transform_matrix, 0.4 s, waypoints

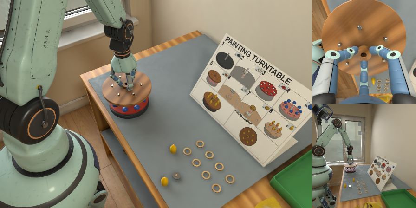R 338 187 128, 0 0 -100, 80 -60 0, 28, tips 0 -22 147, 19 11 146, -18 11 145. Base. Camera 69 -491 844, 33 56 -76, 85 -52 -1
matrix: 0.596 0.803 0.000 0.338 0.803 -0.596 -0.001 0.187 0.000 0.001 -1.000 0.128; gripper: 0.028; thumb: 0.000 -0.022 0.147; index: 0.019 0.011 0.146; middle: -0.018 0.011 0.145
base: 0.000 0.000 0.000

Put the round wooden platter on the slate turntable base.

matrix: 0.596 0.803 -0.004 0.339 0.803 -0.596 0.018 0.186 0.012 -0.014 -1.000 0.113; gripper: 0.013; thumb: 0.000 0.000 0.135; index: -0.004 -0.008 0.130; middle: 0.002 -0.006 0.131
